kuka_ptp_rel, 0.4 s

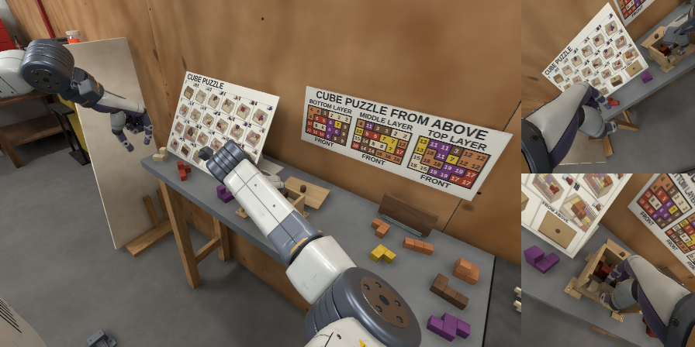R joints 64 2 -75 84 25 -88 73, 582 102 50, 2 0 -100, 100 1 2, 9, tips 15 30 125, 15 64 126, 7 44 66, -10 41 59, -22 41 53. L joints 78 94 -67 132 75 -68 41, 430 370 203, 0 0 -100, -100 0 0, 14, tips 15 -26 125, 15 -68 125, 6 -43 74, -10 -40 66, -22 -39 59. Torso joints 705. Camera 198 -224 516, 62 53 -59, 65 -76 0

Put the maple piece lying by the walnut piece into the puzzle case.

R: PTP_REL {A1 1.61, A2 1.37, A3 -2.67, A4 6.63, A5 -3.91, A6 -2.24, A7 2.52}
R: GRIP(14.4)
R: SET_thumb({thumb_x -0.1, thumb_y -2.7, thumb_z 0.1})
R: SET_index({index_x 0.0, index_y 1.5, index_z 0.1})
R: SET_middle({middle_x 0.1, middle_y -1.5, middle_z 3.7})
R: SET_ring({ring_x 0.1, ring_y 0.3, ring_z 3.5})
R: SET_little({little_x -0.5, little_y 0.6, little_z 2.1})
L: PTP_REL {A1 0.07, A2 -0.04, A3 0.08, A4 0.06, A5 0.04, A6 -0.15, A7 0.06}
